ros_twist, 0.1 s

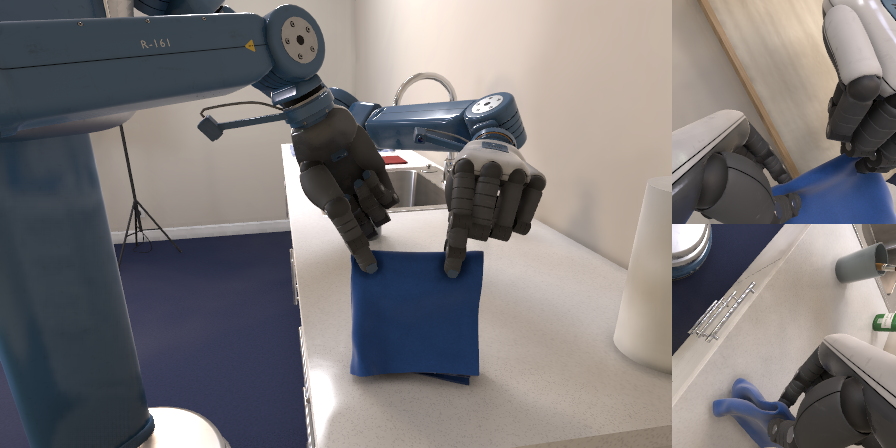R 691 107 1049, 63 -17 -76, -39 77 -50, 0, tips 21 52 176, 23 79 176, 10 64 89, -15 61 80, -31 59 72. L 789 157 1051, 4 -53 -85, -39 77 -50, 0, tips 23 -54 175, 23 -81 177, 9 -64 89, -14 -61 80, -31 -59 72. Camera 974 -322 1282, -58 75 -33, 80 60 -3

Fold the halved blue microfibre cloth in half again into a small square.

right_twist: {linear: {x: -0.093, y: 0.208, z: -0.050}, angular: {x: 0.00, y: 0.00, z: 0.00}}
right_gripper: {position: 0.000}
right_thumb: {thumb_x: 0.000, thumb_y: 0.000, thumb_z: 0.000}
right_index: {index_x: 0.000, index_y: 0.000, index_z: 0.000}
right_middle: {middle_x: 0.000, middle_y: 0.000, middle_z: 0.000}
right_ring: {ring_x: 0.000, ring_y: 0.000, ring_z: 0.000}
right_little: {little_x: 0.000, little_y: 0.000, little_z: 0.000}
left_twist: {linear: {x: -0.088, y: 0.208, z: -0.053}, angular: {x: 0.00, y: 0.00, z: 0.00}}
left_gripper: {position: 0.000}
left_thumb: {thumb_x: 0.000, thumb_y: 0.000, thumb_z: 0.000}
left_index: {index_x: 0.000, index_y: 0.000, index_z: 0.000}
left_middle: {middle_x: 0.000, middle_y: 0.000, middle_z: 0.000}
left_ring: {ring_x: 0.000, ring_y: 0.000, ring_z: 0.000}
left_little: {little_x: 0.000, little_y: 0.000, little_z: 0.000}
